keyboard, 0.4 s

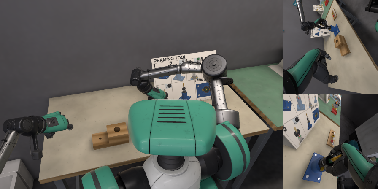R 78 725 786, 1 100 0, 100 -1 7, 34, tips 16 22 124, 21 72 126, 4 72 126, -12 67 122, -27 69 109. L -330 650 553, -25 87 42, -85 1 -53, 41, tips 16 -9 125, 15 -84 126, 7 -44 74, -9 -40 66, -21 -39 60. Base. Camera 879, 0 64 77, 100 0 0

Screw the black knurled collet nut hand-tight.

R> d1 r1 w1 q2 x15 thumb -2 -8 3 index 0 4 1 middle 0 2 1 L> x1
